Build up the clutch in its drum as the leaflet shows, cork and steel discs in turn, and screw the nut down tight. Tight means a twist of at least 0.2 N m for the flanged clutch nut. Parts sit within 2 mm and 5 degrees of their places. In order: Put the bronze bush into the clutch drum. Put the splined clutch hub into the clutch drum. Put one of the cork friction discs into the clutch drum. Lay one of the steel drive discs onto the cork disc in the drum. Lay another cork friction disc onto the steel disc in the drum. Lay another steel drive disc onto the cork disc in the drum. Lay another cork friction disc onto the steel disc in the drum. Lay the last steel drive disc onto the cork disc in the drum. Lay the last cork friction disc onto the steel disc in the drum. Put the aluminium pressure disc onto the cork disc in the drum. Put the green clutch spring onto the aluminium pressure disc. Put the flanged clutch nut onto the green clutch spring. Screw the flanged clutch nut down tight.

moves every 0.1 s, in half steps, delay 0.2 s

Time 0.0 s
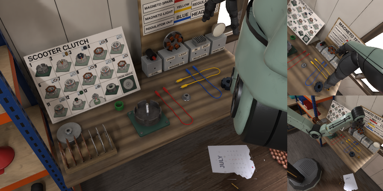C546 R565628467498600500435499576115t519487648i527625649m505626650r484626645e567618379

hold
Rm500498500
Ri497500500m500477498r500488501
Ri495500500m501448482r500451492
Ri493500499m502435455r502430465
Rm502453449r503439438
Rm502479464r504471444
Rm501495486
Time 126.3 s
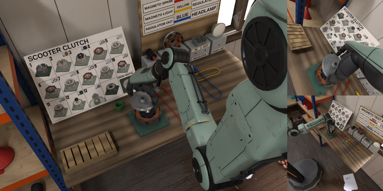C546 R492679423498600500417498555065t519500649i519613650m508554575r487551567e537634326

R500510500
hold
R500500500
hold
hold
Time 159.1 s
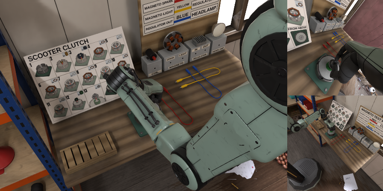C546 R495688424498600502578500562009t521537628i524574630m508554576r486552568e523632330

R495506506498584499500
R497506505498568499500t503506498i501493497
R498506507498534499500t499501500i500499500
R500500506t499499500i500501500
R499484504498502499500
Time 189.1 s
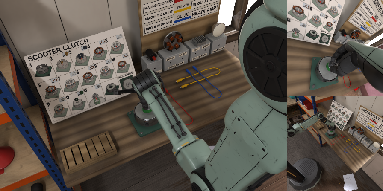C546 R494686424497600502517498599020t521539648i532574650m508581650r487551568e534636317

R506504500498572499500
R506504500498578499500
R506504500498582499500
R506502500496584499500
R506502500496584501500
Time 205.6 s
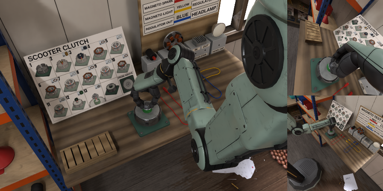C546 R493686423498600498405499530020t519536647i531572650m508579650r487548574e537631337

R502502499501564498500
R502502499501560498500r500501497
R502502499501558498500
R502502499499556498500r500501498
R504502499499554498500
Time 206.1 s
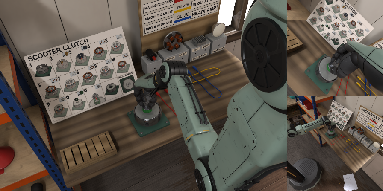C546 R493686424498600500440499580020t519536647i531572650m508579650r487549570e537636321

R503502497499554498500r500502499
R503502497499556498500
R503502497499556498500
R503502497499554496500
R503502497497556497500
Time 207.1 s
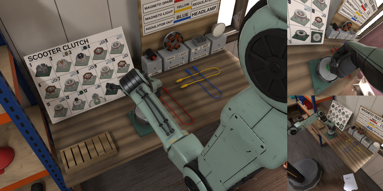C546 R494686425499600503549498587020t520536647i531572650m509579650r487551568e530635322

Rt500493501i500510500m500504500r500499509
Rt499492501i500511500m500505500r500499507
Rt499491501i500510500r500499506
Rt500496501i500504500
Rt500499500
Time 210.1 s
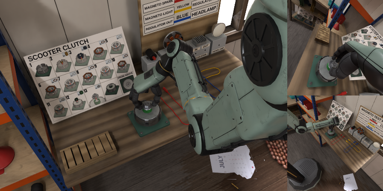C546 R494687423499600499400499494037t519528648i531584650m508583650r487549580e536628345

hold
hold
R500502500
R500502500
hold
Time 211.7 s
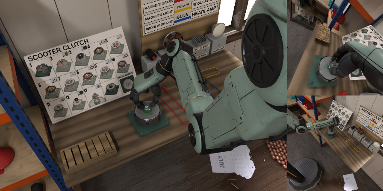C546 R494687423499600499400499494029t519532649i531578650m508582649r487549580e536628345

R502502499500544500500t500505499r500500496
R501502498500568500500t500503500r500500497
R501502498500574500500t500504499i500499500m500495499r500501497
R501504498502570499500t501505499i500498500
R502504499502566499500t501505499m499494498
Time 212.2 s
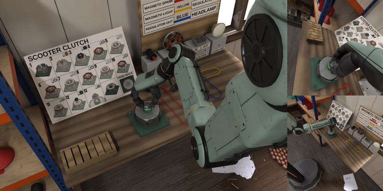C546 R494687423498600499404499526023t519536648i530576649m508581650r487549576e537632336

R502504499500562500500t502506499m499494498r500500499
R499504498500558500500t502509498i499496499m499492497r500500499
R499504498501556498500t502510498i499495499r500500498
R499502498501556498500t503511497i499494499m500491497
R499502498499554498500t503512497m500490497
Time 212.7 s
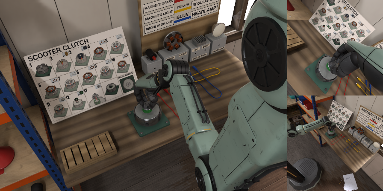C546 R494687424498600500441499581022t518537648i530576649m508580650r487550573e537636318

R499504498500554500500t504513496i499493498r500501499
R499504498500554500500
R499502498499554498500t505515496i499493498m500490497r500501498
R498502499499556498500t505516495i499492497m500489496
R498502499498560499500t505518495i498491497m499488495
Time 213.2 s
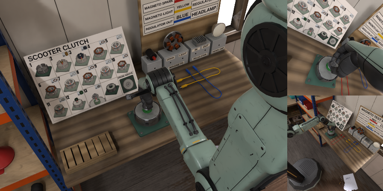C546 R494686424498600502483498599021t516537648i531576650m508579650r487550572e537636315

R498502499498560499500
R496502499498562499500t508519494i498490497m499487495r500500499
R496502499498568499500t510520494
R496502501498572499500t511521494i498489497m500487496r500501498
R494502502498576501500t511522493i498488496m500487495
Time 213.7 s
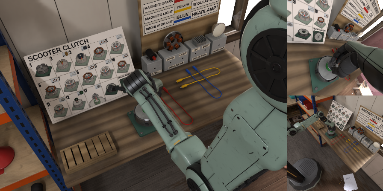C546 R494687424499600502538498592020t513538647i531575649m508578650r487551570e531635320

R493502504498582501500
R493502504498580499500t513521493
R492500507498550499500
R492500509t516520494i497489497m499491496r500500499
Rt512519495i497491497m499490496
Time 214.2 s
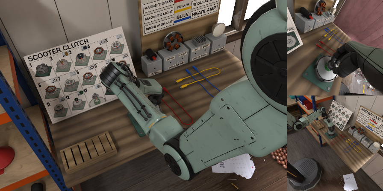C546 R495687423501600503590498543014t510541646i532574649m508575649r487552568e519629335

hold
Rt512518495
Rt511511497i499495498m500495497r500499503
Rt510498501i500503500m500503499r500497507
Rt508489502i500509500m500508500r500499509
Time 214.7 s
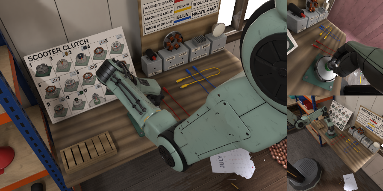C546 R495687423502600502593497537014t509541646i530574649m508575649r487552567e517628338

Rt508487502i500509501m500509501r500499507
Rt507489501i500507501r500499506
Rt505492501m500502501
Rt501498500
Rt499502500
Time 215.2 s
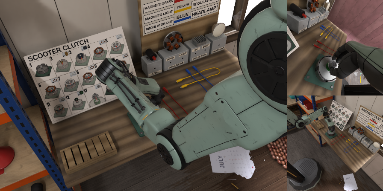C546 R494687424501600502593498537036t519529648i530583650m508584650r487549577e517628338

R500500500500492500500t498503500
R500500500500480500500
R499500498500454500500
R501502498501430502500
R503500497501422502500
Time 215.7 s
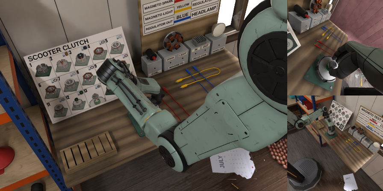C546 R494687424501600502590498543037t520528649i530584650m508584650r487548579e518629336

R502498499500424500500
R500500500502428499500
R501502502502434501500
R500502500501438502500
R500500500501456502500
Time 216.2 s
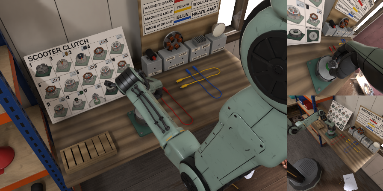C546 R494687424500600501542499591036t519529649i530584650m508584650r487548579e530635321

R500498500502482501500
hold
hold
R498504501498500501500
R498504501t500502500i500498500m500498500
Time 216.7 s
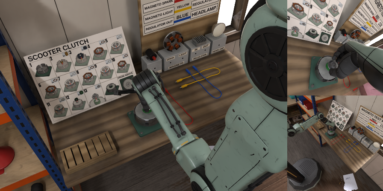C546 R494687424499600502511498599036t519529649i530584650m508584650r487548579e535636317

R498502501t500505500i500495500m500494500
Ri500495500
Rt500499500i500495500m500498500
Rt501505499i500498500m500497499
Rt501508498i500498499m500496498r500500498
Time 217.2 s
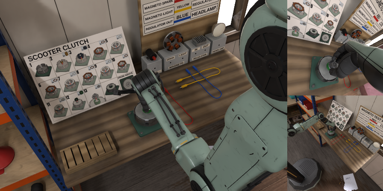C546 R494687424499600501510499599031t519530649i531579650m508580651r487548579e534636317

R500502500500502500500t501509498i500498499m500495498r500500497
R499502498500508500500i500497499
R499502498500518500500r500501498
R500504500500538500500t500504499r500501498
R501504502500558500500t499496502i500501501m500501501r500500503
R501502502500568500500t499499502i500498501
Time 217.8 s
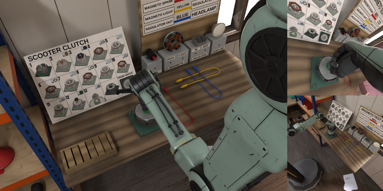C546 R493687424499600501521499598021t520537647i531577649m508576649r487549576e533636319

R500502500502566499500t499501502
R501504498502542499500t500505500i500494500
R499504498501516498500t500507500i500494500
Rt500507500i500494500
Ri500494500
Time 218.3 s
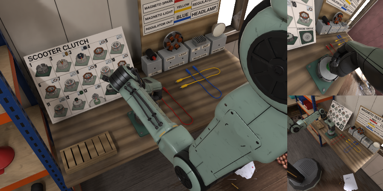C546 R494687424499600501565500576020t520537649i531575650m508577650r487549579e525633327

R502506499500500500500t500506499i500499499
R504504499500508500500i499497499m500497499
R506502498502518499500t501514496i498493498m500492498r500500498
R508502500501538498500t502522492i498487496m500488496r500500496
R506500500501560498500t503526490i498486496m500487495
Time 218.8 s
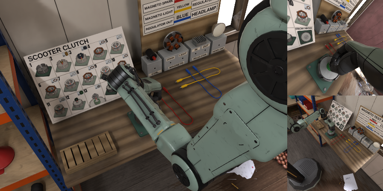C546 R493687424499600500569501572014t520541649i531572650m508577650r487549579e524632329

R504500501505572496500m500490496r500500496
R505498503505574494500i497488496r500500497
R505498503501572496500r500500497
R509498501499570496500t506522492r500501497
R508498500499546496500r500501497
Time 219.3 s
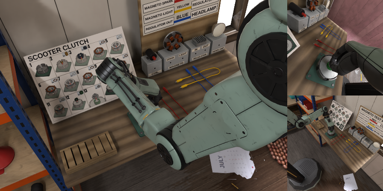C546 R493687424499600502596501528006t516545647i533569650m507571647r487549574e516627340

Rr500501497
R507504496499504498500t510523492i496491497r500501497
hold
Rr500501498
Rt509519494i497493497m500492497r500501499
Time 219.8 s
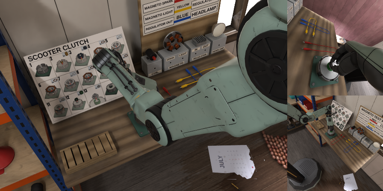C546 R494686425500600502600500495006t511545647i532567649m507573648r487550569e510621350

Rt504508498i499498499m500497499r500501500
Rt501501500i500501500m501500500r500499501
Rt501501500i500501500m501500500r500499501
Rt502501499i500502500m501500500
Rt502502499m500501500
Rt503501499i499503500m500502500
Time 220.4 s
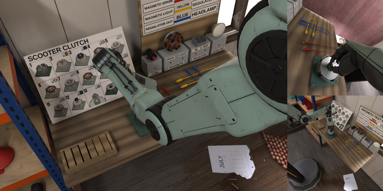C546 R494686425501600502600499495013t509540648i533567649m507575649r487550568e510621350

Rt505497499i500509500m500507500r500499503
Rt509492500i499515501m500510501r500499506
Rt511490501i500518501m500510501r500498507
Rt509491501i499517501m501508501r500499507
Rt503497501i498504500m501502500r500500505
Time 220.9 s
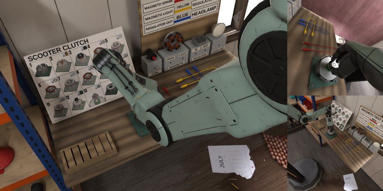C546 R494686424501600502600499494029t516533648i532578649m508583649r487549573e511621350

Rt499500500i498497500
R498500501500492500500m500497500r500500502
R496500499500482500500m500497500
R498502499500458500500i500499500m500497500
R500502500500432500500
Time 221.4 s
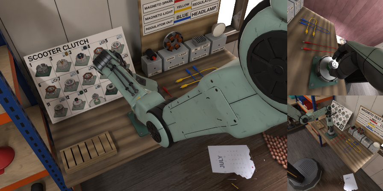C546 R494687424501600501600499501038t520528648i530584650m508586650r487548579e511622348

R501500498500420500500
R501498498501418502500
R500500500502418501500
R500502500502422499500
R500500500502448499500
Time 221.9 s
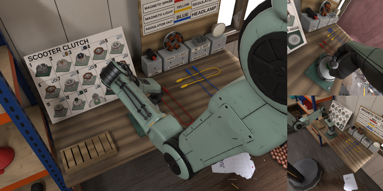C546 R494687424500600501579500561037t520528648i530584650m508584650r487548580e520630333

R500500500502480501500
hold
hold
hold
R500500500500492500500
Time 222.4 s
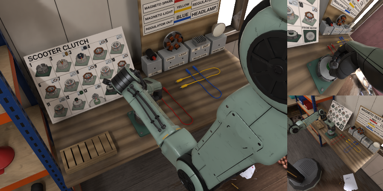C546 R494687424499600501556499583037t520528648i530584650m508584650r487548580e528634324

R500500500502484499500i500499500m500499500
R501500498t500503500i500496500m500495500
hold
R500500500t500504500i500496500m500499500
Rt500503500i500501500m500501500
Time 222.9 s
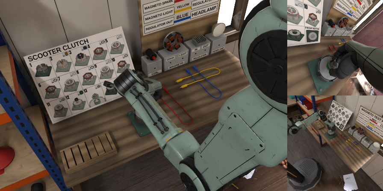C546 R494687424499600502550498586033t520530648i531581650m508581650r487548580e529635323

Ri500499499m500497499
Rt500505499i500498499m500495499r500500498
R500502500500506500500i500496500
R498504501500518500500r500501497
R498504501498536501500
R500506500498550501500
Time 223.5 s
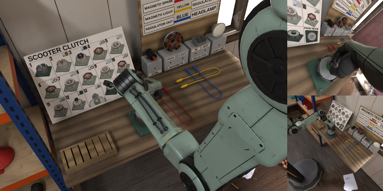C546 R494687424499600503554498584028t519533648i531579649m509580650r487548578e529634323

R500506500499558498500t501504499i500499499m499496499r500500499
R498506499498556499500t501503500
R498506501498534501500
R500506500m500496499
hold
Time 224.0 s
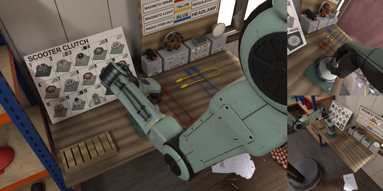C546 R494687425500600502586499551024t517536647i531577649m508580650r487549576e520630334

R499506498499502498500
hold
hold
Rt502502500i500499501m500495499
Rt502498500i500503501m500499499r500500501
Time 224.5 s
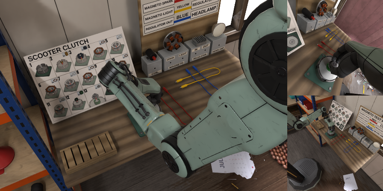C546 R494687424501600502586498550024t518536648i531577649m508580650r487549576e519630334

Rt502491501i500509501m500506500r500499503
Rt502485501i500514501m500511500r500499504
R500506500t501485501i500512500m500512500
Rt500490500m500507500
Rt500497500
hold
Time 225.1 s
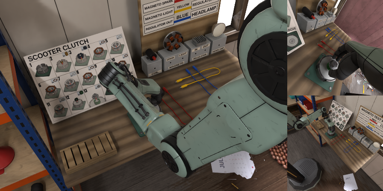C546 R494688424501600502587498550050t520522649i531591650m509591650r487548580e519630334

R500500500500498500500
R500506500500484500500
R502512501500472500500
R502508499500472500500
R500500500501476502500
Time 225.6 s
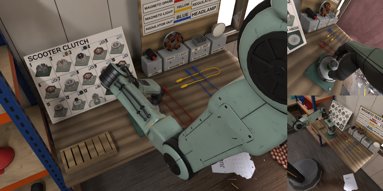C546 R494689424501600502582498557053t520520649i531592650m509592650r487548580e520630333

R499498498501462502500
R499500498500446500500
R500502500500438500500
R502500501502442501500
R502500499502464501500
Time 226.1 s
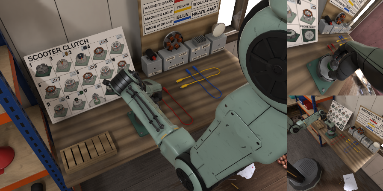C546 R494689424500600501548499587053t520520649i531592650m508592650r487548580e529634323

R500500500
hold
hold
R499502496
R499504496t500503500i500499500m500498500
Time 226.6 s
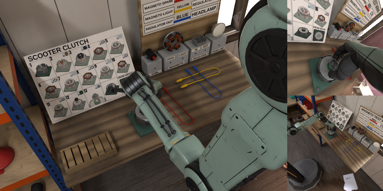C546 R494689424499600502534498594053t520520649i531592650m508592650r487548580e532635320

R499504498t500506500i500495500m500495500
hold
R500500500t500504500i500496500m500495500
Rt500504500i500496500m500495500
Ri500496500m500495500
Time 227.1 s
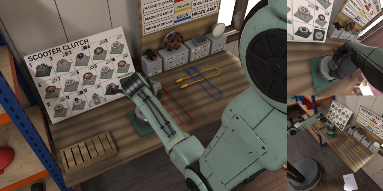C546 R494690424499600502534498594043t520525649i531588650m508588650r487548580e532635319

Rt500504500i500496500m500495500
Rt499500500i500496500m499500500
Rt500505499i500498500m500497499
Rt501517496i499492498m500491497r500501497
Rt500501500i500498500m500498500r500501500
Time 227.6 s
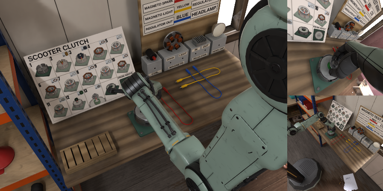C546 R494690424499600502534498594037t520528649i531583650m508584650r487548580e532635319

Ri500495500m500496500r500500501
Rm500495500
R499506498498508499500i499494500
R499506496498518499500i499493500m501494500
R497508497498540501500i499493500m501494500
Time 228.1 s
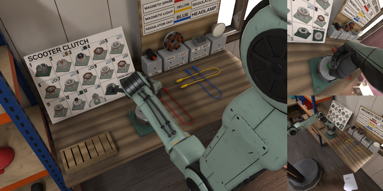C546 R494689424499600502535498594035t520527649i532581650m508581650r487548580e532635319

R496510495498562501500i499491499m500494499
R498510494498558499500i499491499m500492499
R498512494498530499500t500502500i498490499m500495499
Rt500506499i498494498m501496498r500500499
Rt501512498i498494498m500495498r500500497
